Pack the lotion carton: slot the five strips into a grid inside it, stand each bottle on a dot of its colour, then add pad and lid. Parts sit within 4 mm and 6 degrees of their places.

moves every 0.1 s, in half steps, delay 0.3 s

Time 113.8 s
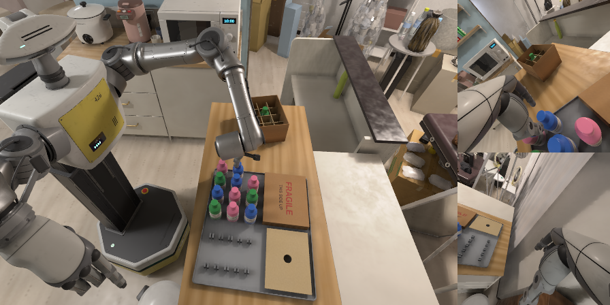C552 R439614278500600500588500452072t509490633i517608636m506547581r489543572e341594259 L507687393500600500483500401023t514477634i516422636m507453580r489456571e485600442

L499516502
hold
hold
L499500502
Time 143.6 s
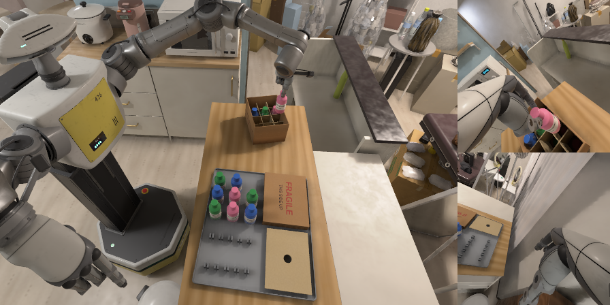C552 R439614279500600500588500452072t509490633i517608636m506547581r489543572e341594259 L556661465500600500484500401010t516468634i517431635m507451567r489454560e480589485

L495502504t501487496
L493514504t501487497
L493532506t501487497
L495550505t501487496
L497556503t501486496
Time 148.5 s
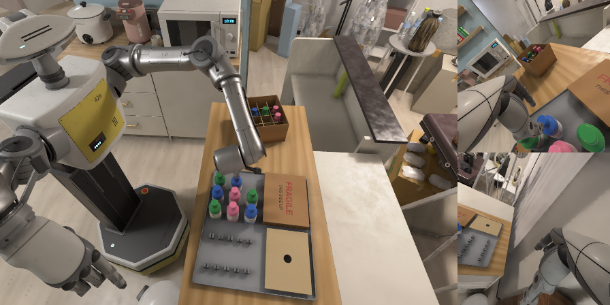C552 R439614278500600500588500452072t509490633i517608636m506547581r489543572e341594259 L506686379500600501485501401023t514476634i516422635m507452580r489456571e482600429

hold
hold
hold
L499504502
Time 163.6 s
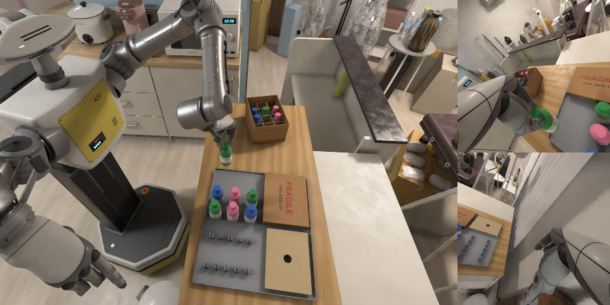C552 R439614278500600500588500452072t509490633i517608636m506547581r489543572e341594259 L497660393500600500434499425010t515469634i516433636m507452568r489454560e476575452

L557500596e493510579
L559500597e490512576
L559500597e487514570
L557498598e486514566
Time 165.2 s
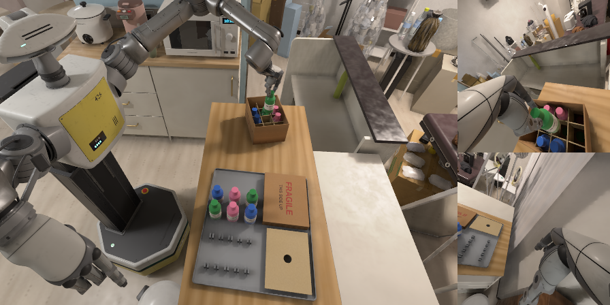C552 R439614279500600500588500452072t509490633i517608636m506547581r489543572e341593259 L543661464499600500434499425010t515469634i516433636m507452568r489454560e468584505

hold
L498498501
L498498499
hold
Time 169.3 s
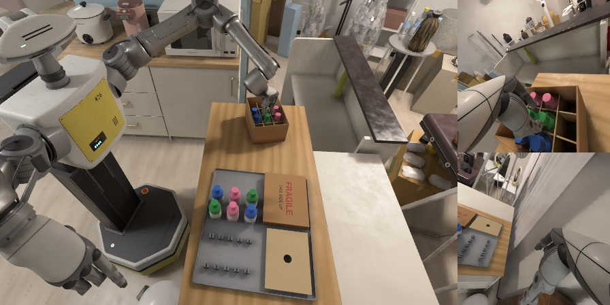C552 R439614278500600500588500452072t509490633i517608636m506547581r489543572e341594259 L542686465500600500434500425016t515472634i517426636m506453580r489457571e473593503

L496500514
hold
hold
hold
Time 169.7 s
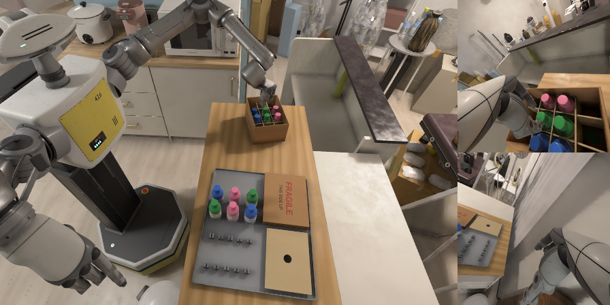C552 R439614279500600500588500452072t509490633i517608636m506547581r489543572e341594259 L541685475500600500434500425016t515472634i517426636m506453580r489457571e469593510

L499506502
L499516504499500498500
L499528504
L499536502
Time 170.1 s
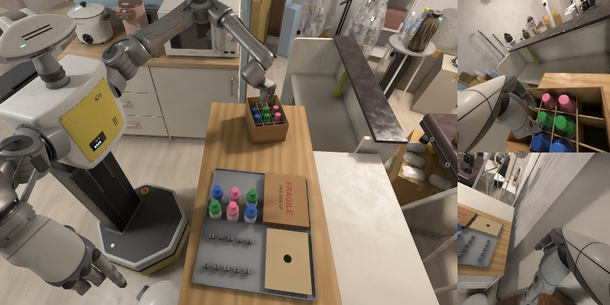C552 R439614278500600500588500452072t509490633i517608636m506547581r489543572e341594259 L540685475500600500434500425016t515472634i517426636m506453580r489456571e469593510

L498530501
L498520501
hold
L496502501
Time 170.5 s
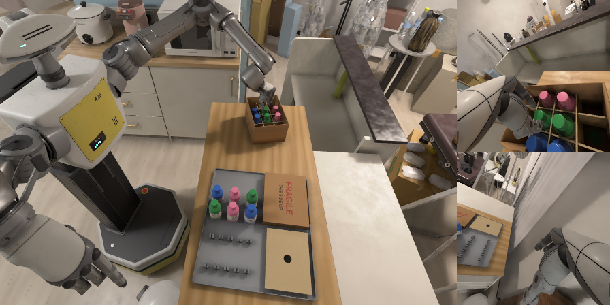C552 R439614279500600500588500452072t509490633i517608636m506547581r489543572e341594259 L541691476500600500434500425016t515472634i517426636m506453580r489457571e470595510

hold
Lt501498500i500505499
Lt501496500i500507499
Li500506500
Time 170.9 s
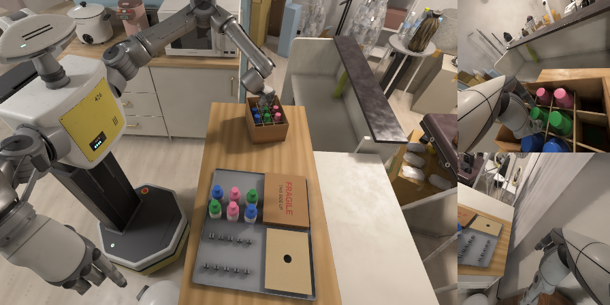C552 R439614279500600500588500452072t509490633i517608636m506547581r489543572e341594259 L541694475500600500434500425016t515472634i517426636m506453580r489457571e471597509

Lt501497500i500504500
Lt500499500i500502499
Lt500493498i501508497m500500498r500500498
Lt501488497i502512496m500500496r500500497
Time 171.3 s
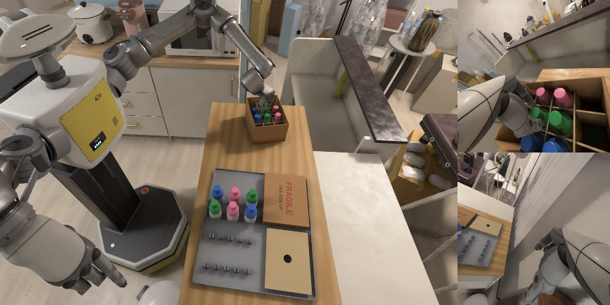C552 R439614279500600500588500452072t509490633i517608636m506547581r489543572e341594259 L541694475500600500434500425012t515470634i517430636m506453580r489457571e471597509

Lt501486496i502513496r500500497
Lt501487496m500500497r500500497
Lt501487496m500500497r500500497
Lt501487497m500500497r500500497
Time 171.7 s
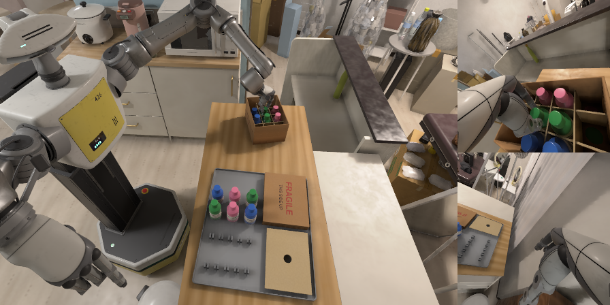C552 R439614279500600500588500452072t509490633i517608636m506547581r489543572e341594259 L541694475500600500434500425010t515469634i517432635m507453578r489456569e471597509

Lt501487497m500500497r500499497
Lt501487497m500500497r500499497
L499494502t501487496m500500497r500499497
L499490502t501487496m500500497r500499497
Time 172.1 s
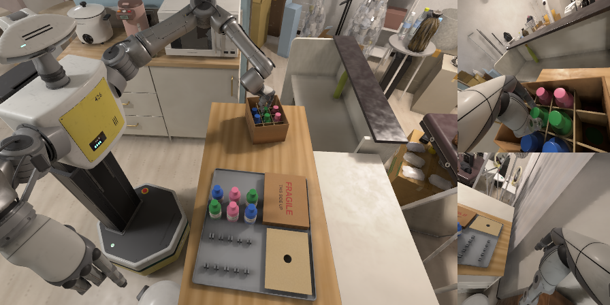C552 R439614279500600500588500452072t509490633i517608636m506547581r489543572e341594259 L541694475500600500434500425010t516468633i517432635m507452575r489456566e471597509

L499490502t501487496m500500497
L497494505t501487497m500499497r500499498
L497500505t501487497r500499499
L497504503t501487497
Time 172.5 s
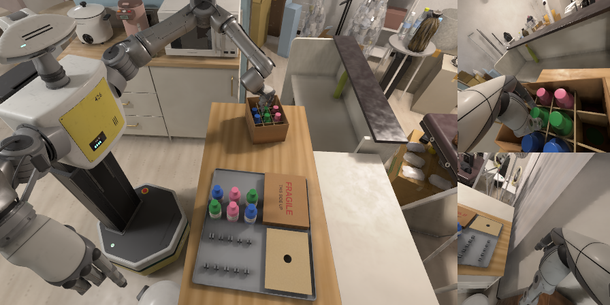C552 R439614279500600500588500452072t509490633i517608636m506547581r489543572e341594259 L541693476500600500434500425010t516468634i517432635m507452571r489455562e471596509

L498504501t501494498i501507498
Lt500500499i500500501m500501501r500501501
L498498501i500499500
Lt500501500
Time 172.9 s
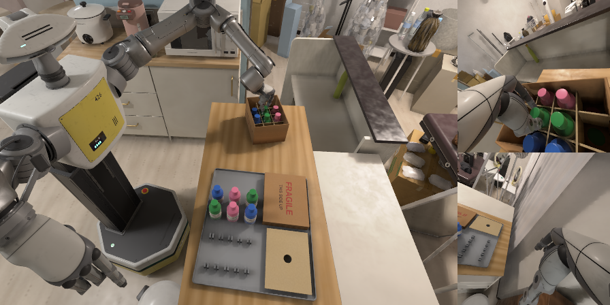C552 R439614279500600500588500452072t509490633i517608636m506547581r489543572e341594259 L541693476500600500434500425010t515468634i517432635m507451568r489454560e471597510

Li500499499
Lt500501500
Lt500501500i500498500
Li500499500
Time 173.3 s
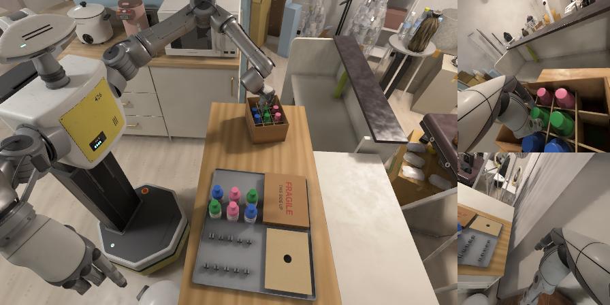C552 R439614279500600500588500452072t509490633i517608636m506547581r489543572e341594259 L541694476500600500434500425013t515470634i517430635m507452569r489455561e471597510

hold
Li500499500m500501505r500501504
Lt500501500i500498500m500500506r500501506
Li499498500m500499508r500500507
Lm500500504r500501506
L498492501t500501501m500500502r500501504
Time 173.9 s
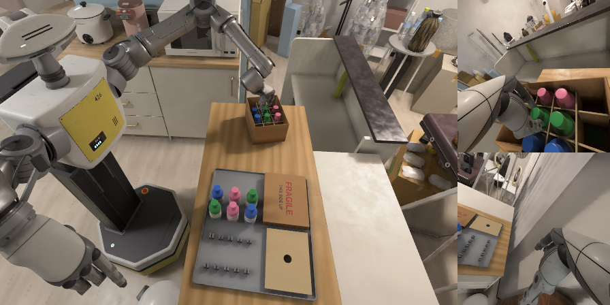C552 R439614279500600500588500452072t509490633i517608636m506547581r489543572e341594259 L541693476500600500434500425014t515471634i517428635m507453571r489456563e471597510

L498482501m500500502r500501503
L494468500500498500500e495482497
L487454499500494500500m500500502
L482456497500486500500m500500502
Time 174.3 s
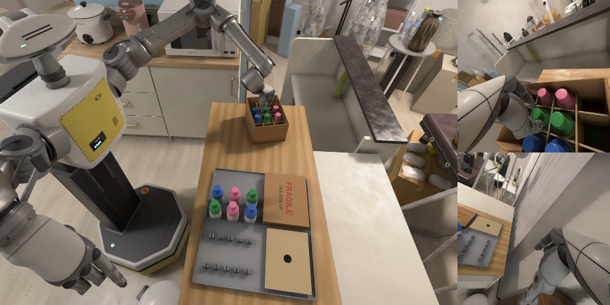C552 R439614279500600500588500452072t509490633i517608636m506547581r489543572e341594259 L541693476500600500434500425016t515472634i516427635m507453576r489457570e471596510

L480476497500476500500m500500502
L480494495501470502500
L477500494501466502500
L473502493500466500500
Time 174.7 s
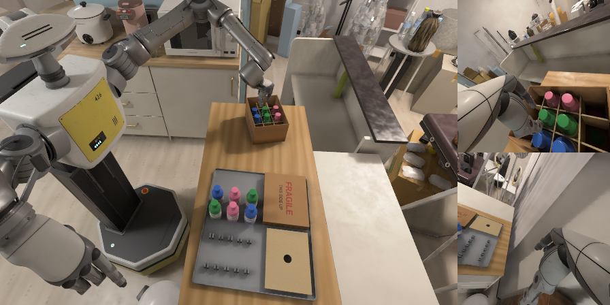C552 R439614279500600500588500452072t509490633i517608636m506547581r489543572e341594259 L538684476501600500440500420017t515473635i516426635m507453579r489457571e468592510

L470500496500466500500
L470500496501468502500
L474500495501470502500
L480500497501476502500
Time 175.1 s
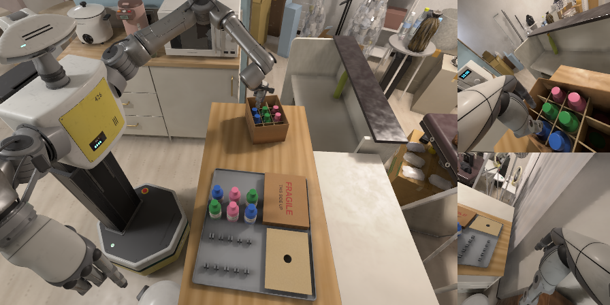C552 R440614278500600500588500452072t509490633i517608636m506547581r489543572e341594259 L534685474501600500459500409017t515473635i516426635m507453580r489457571e471592507

L487500499501484502500
L492500500500492500500
hold
hold
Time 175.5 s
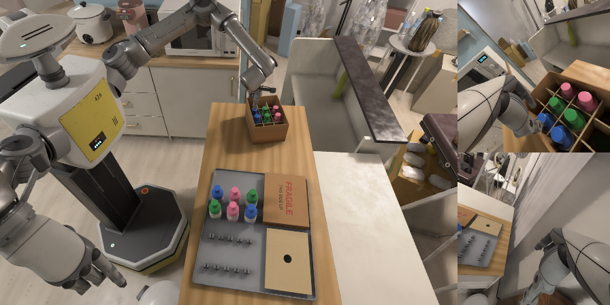C552 R439614279500600500588500452072t509490633i517608636m506547581r489543572e341594259 L528685473500600500481500402017t515473635i516426635m507453580r489457571e472593505

hold
L498500501
hold
hold
L498500501
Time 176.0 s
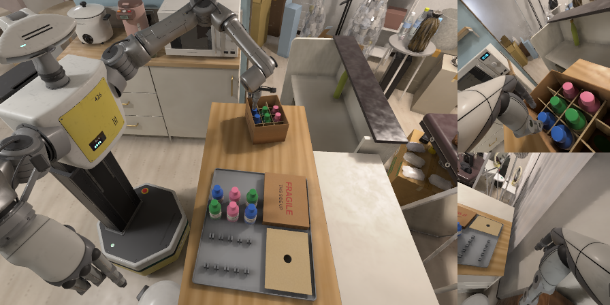C552 R439614279500600500588500452072t509490633i517608636m506547581r489543572e341594259 L528685473500600500484500401017t515473635i516426635m507453580r489457571e473593504

hold
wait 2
L499506502
L499514502
L498526501
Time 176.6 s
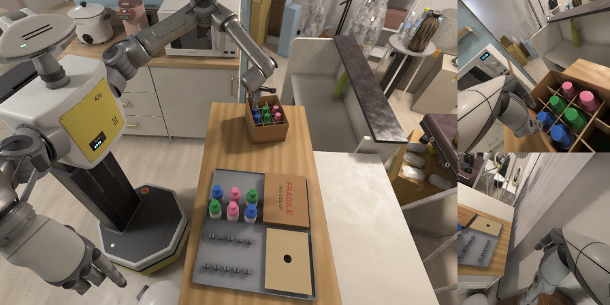C552 R439614279500600500588500452072t509490633i517608636m506547581r489543572e341594259 L528685473500600500484500401017t515473635i516426635m507453580r489457571e473593504

L500534500
L501530502
L499518502
L496508501e505502490
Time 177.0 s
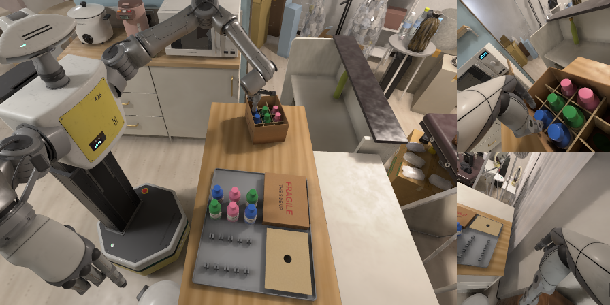C552 R439614279500600500588500452072t509490633i517608636m506547581r489543572e341594259 L528690473500600500483500401017t515473635i516426635m507453580r489457571e474595503

L496502501
hold
Lt501497500
Lt501494500i500503501
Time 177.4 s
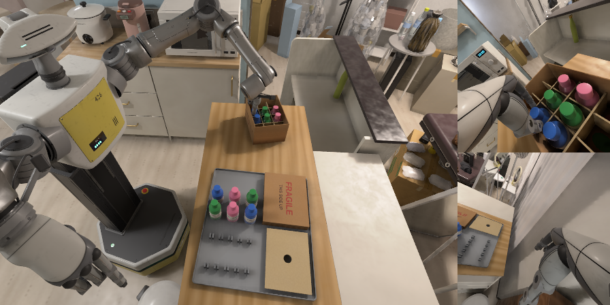C552 R439614279500600500588500452072t509490633i517608636m506547581r489543572e341594259 L528694473500600500484500401017t515473635i516426635m507453580r489457571e475597502

Lt501494500
Lt501495500i500504500
Lt501495500i500506500
Lt500496499i500506499
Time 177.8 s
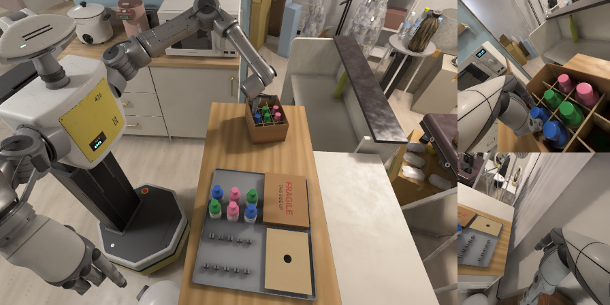C552 R439614279500600500588500452072t509490633i517608636m506547581r489543572e341594259 L528694473500600500484500401013t515469635i516427636m507453580r489457571e475597502

Lt501491497i502511497m500500498r500499497
Lt501485495i502516495m500500496r500500497
Lt501485495r500500497
Lt501484495m500500497r500500497
Lt501484495m500500497r500500497
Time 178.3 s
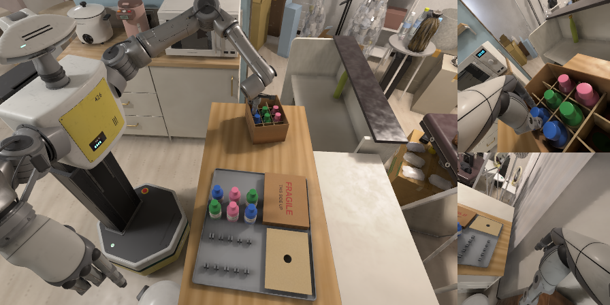C552 R439614279500600500588500452072t509490633i517608636m506547581r489543572e341594259 L528693473500600500484500401010t516467635i516430636m507453579r489457571e475597502

Lt501484496i502515496m500500497r500500497
Lt501485496m500500497r500499497
Lt501484495m500500497r500499497
Lt501485495m500500497r500499497
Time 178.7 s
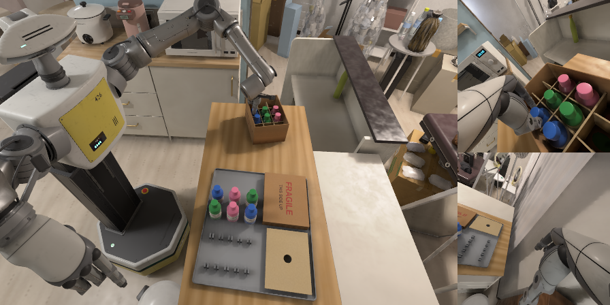C552 R439614279500600500588500452072t509490633i517608636m506547581r489543572e341594259 L528694473500600500484500401009t516467634i516431636m507453575r489456566e475597502

Lt501485495m500500497r500499497
L498496501t501485495m500500497
Lt501485496m500499498r500499498
Lt501485496m500499498r500499499
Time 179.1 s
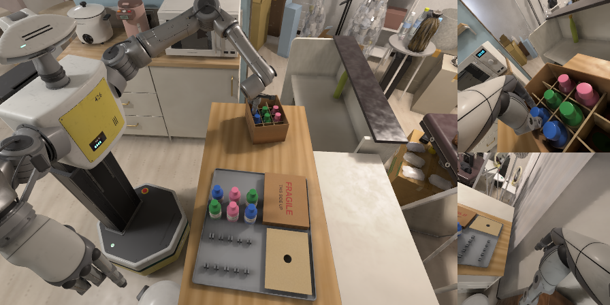C552 R439614279500600500588500452072t509490633i517608636m506547581r489543572e341594259 L528694473500600500484500401009t516466634i516430636m507453571r489455563e475597502

Lt501485496
Lt501485495
L499494502t501484495
L499490502t501484495
L499490502t501485496
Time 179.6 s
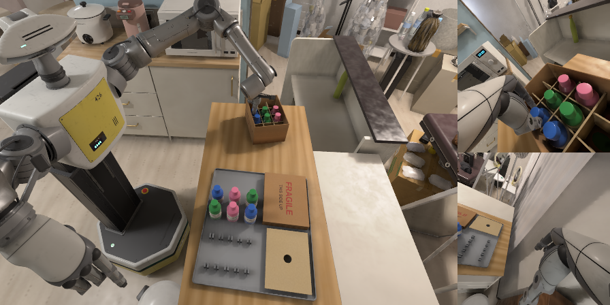C552 R439614279500600500588500452072t509490633i517608636m506547581r489543572e341594259 L528693473500600500484500401009t516467634i516431636m507452568r489454560e475597502

L500494506t501485496i503516495
L500500506t501485496
L499504504t501485495
L499506502t500492498i500508498
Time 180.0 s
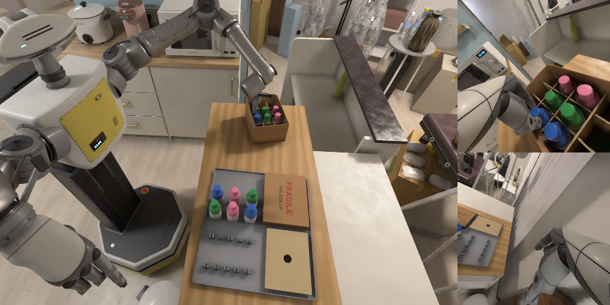C552 R439614279500600500588500452072t509490633i517608636m506547581r489543572e341594259 L528692473500600500484500401009t516466634i516431636m507452568r489454560e475596502

Lt500499500i499500500
Lt500501500i499499500
Li500499500
Li500499500
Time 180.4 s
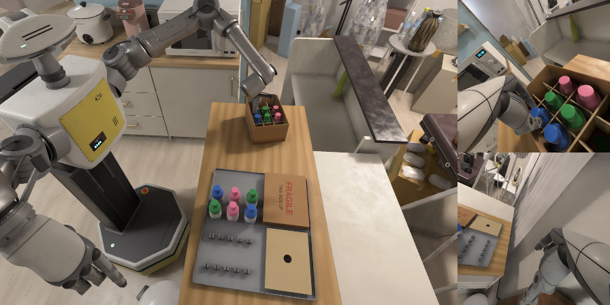C552 R439614279500600500588500452072t509490633i517608636m506547581r489543572e341594259 L528693474500600500484500401009t516467634i517431636m507452568r489454560e475597503

Lt500501500i500499500
Lt499505500i500495500m500500501
Li500497500m500500502r500502505
Lt499503500m500502508
Li500501499m499501509r500500507
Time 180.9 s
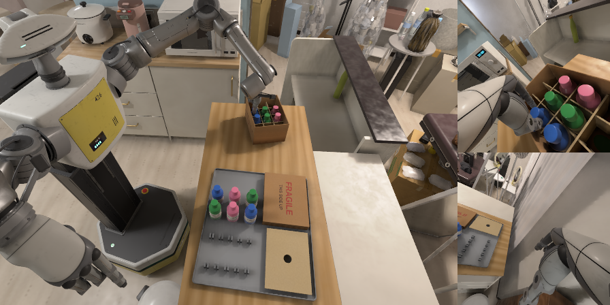C552 R439614279500600500588500452072t509490633i517608636m506547581r489543572e341594259 L528693474500600500484500401013t515469635i516428636m507452568r489454560e475597503

Lm499501508r500501506
Lm499500505r500501506
hold
Lm500500502
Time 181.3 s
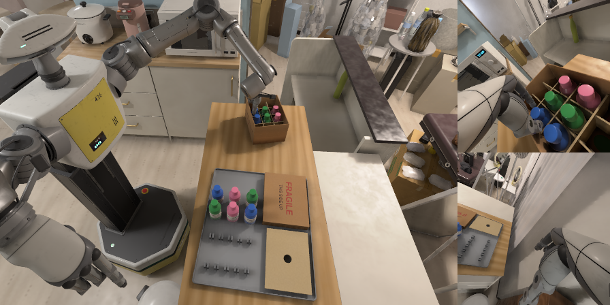C552 R439614279500600500588500452072t509490633i517608636m506547581r489543572e341594259 L528693474500600500484500401018t515473635i516425636m507453574r489455565e475597503

Lm500499502
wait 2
L498488501
L501474502
L511458503
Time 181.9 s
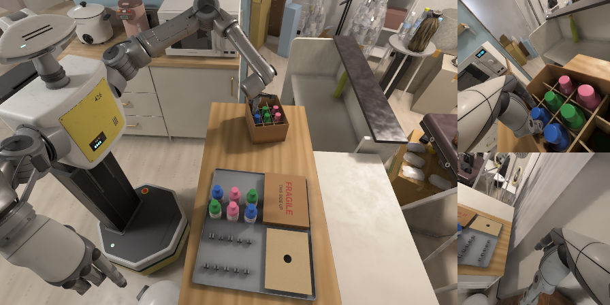C552 R439614279500600500588500452072t509490633i517608636m506547581r489543572e341594259 L528693474500600500484500401017t515473635i516425635m507453580r489456571e475597503

L526452505
L555468509
L582490512
L587502513
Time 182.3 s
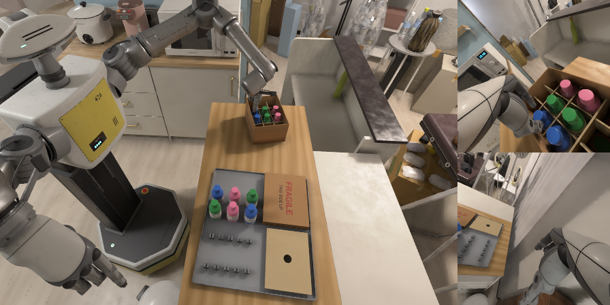C552 R439614279500600500588500452072t509490633i517608636m506547581r489543572e341594259 L529688474500600500484500401018t515473635i516425635m507453580r489456571e474595503

L576504512
L553500510
L529498506
L511498503
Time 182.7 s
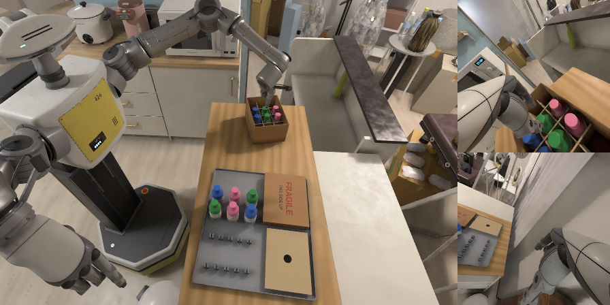C552 R439614278500600500588500452072t509490633i517608636m506547581r489543572e341594259 L545685476499600500484500401018t515473635i516425635m507453580r489456571e478597498

hold
hold
L498500501500500500500
hold
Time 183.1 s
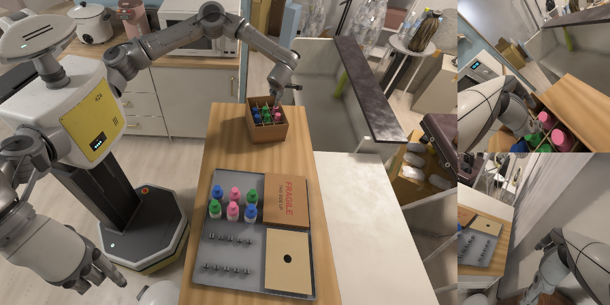C552 R439614279500600500588500452072t509490633i517608636m506547581r489543572e341594259 L553685477500600500484500401018t515473635i516425635m507453580r489456571e480600494

L499500502
L499506502
L498516501
L500528500
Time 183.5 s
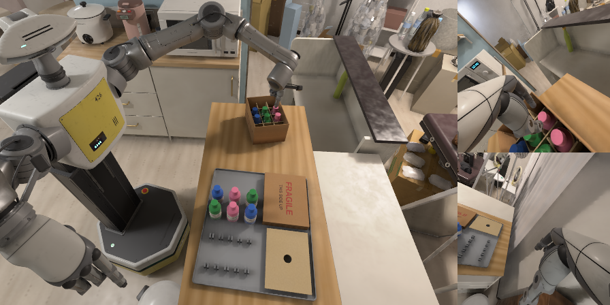C552 R439614279500600500588500452072t509490633i517608636m506547581r489543572e341594259 L553685477500600500484500401018t515473635i516425635m507453580r489456571e480601494

L501536502
L499532502
L498520501
L496508501
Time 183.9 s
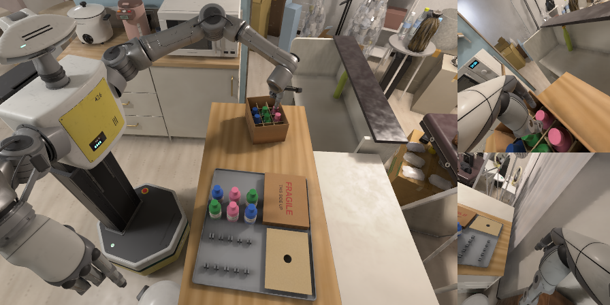C552 R439614279500600500588500452072t509490633i517608636m506547581r489543572e341594259 L554689477500600500484500401018t515473635i516425635m507453580r489456571e481603493

hold
hold
Lt501497499i500501500
Lt501494500i500504500
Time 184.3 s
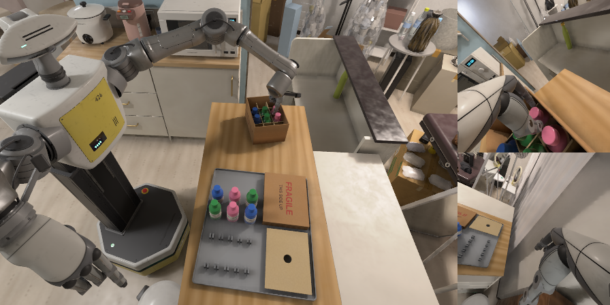C552 R439614279500600500588500452072t509490633i517608636m506547581r489543572e341594259 L554694477500600500484500401018t515473635i516425635m507453580r489456571e482605492

hold
Li500504500
Lt501495500i500505500
Lt500499500i500501500
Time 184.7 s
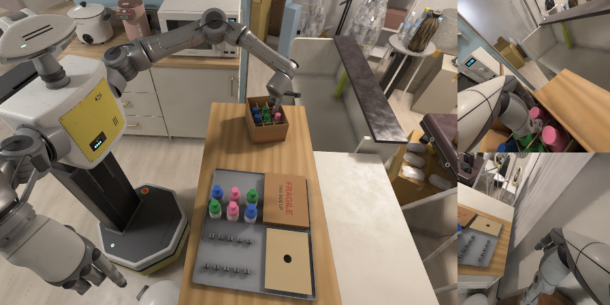C552 R439614279500600500588500452072t509490633i517608636m506547581r489543572e341594259 L554694477500600500484500401015t515471634i516426635m507453580r489456571e482605492

Lt501493498i501506498m500500499r500500499
Lt501488496i502511497m500500496r500500497
Lt501485495i502514496
Lt501486496r500500497
Lt501486496m500500497r500500497
Lt501486496m500500497r500500497
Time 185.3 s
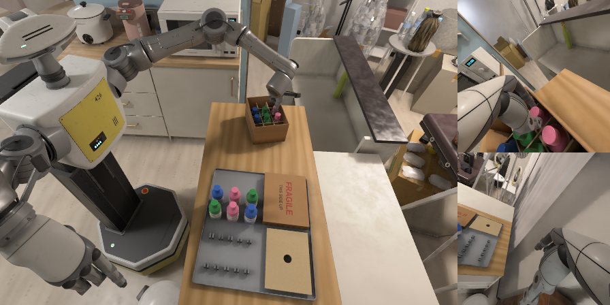C552 R439614279500600500588500452072t509490633i517608636m506547581r489543572e341594259 L554694477500600500484500401009t516467634i517430635m507453579r489456570e482605492

Lt501486496m500500497r500500497
Lt501486496m500500497r500499497
L498492501t501486496m500500497r500499497
L499488502t501486496i502514496m500500497r500499497
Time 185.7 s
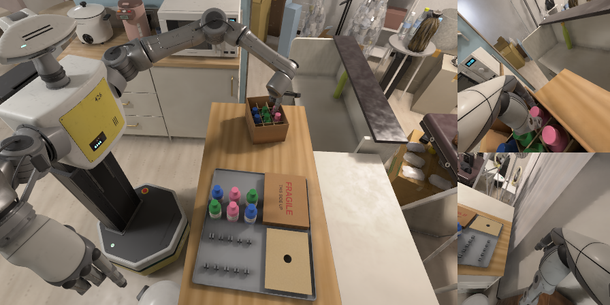C552 R439614279500600500588500452072t509490633i517608636m506547581r489543572e341594259 L554694477500600500484500401009t516466634i517430635m507453574r489456566e482605492

L497490505t501486496m500500497
L496498507t501486496m500500497r500499498
L495504505t501486496m500499498
L497506503t501490497i501510497e502502493
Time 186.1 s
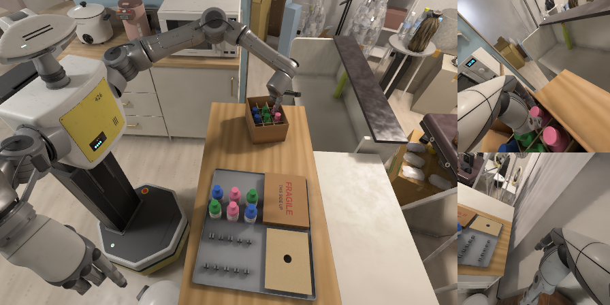C552 R439614279500600500588500452072t509490633i517608636m506547581r489543572e341594259 L554693477500600500484500401009t516466634i517430635m507453571r489455562e482605493

Lt500496499i500504499m500500501e504500491
Lt500501500i500499500r500501501
hold
Lt500501500i500499500
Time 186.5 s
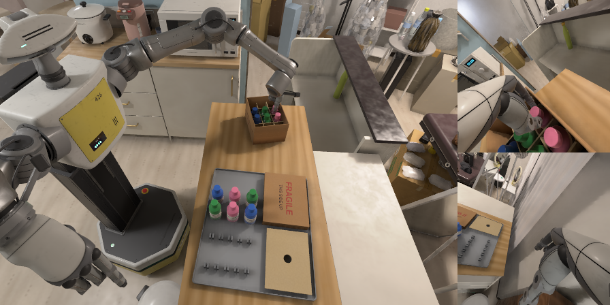C552 R439614279500600500588500452072t509490633i517608636m506547581r489543572e341594259 L553694478500600500484500401009t516466634i517430635m507452568r489454561e482605493

Li500499500
Lt499502500i500497500
Li500498500
hold
Lt500501500i500501500m500500501
Lt500502500m500501505r500501505
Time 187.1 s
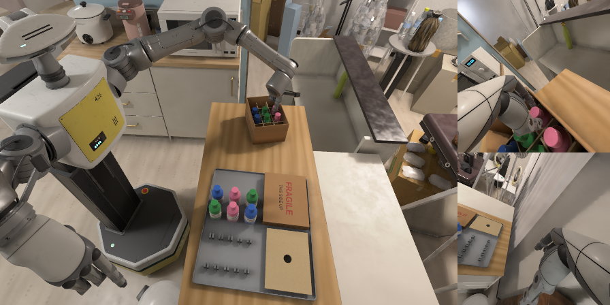C552 R439614279500600500588500452072t509490633i517608636m506547581r489543572e341594259 L553694478500600500484500401013t515469634i517426635m507452569r489455561e482605493

Lm500500507r500501506
Lt500502500m500500507r500501506
Lm500500505r500500505
Lm500501503r500500504
Li499500500m500500502
L498488501m500500502
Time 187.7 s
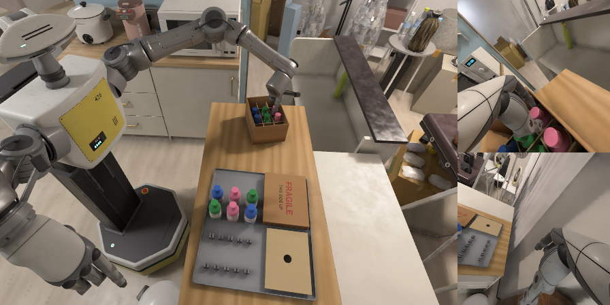C552 R439614279500600500588500452072t509490633i517608636m506547581r489543572e341594259 L553694478500600500484500401016t515472634i517427635m507453576r489456567e482605493

L498474499
L499458490
L500450477
L502466456
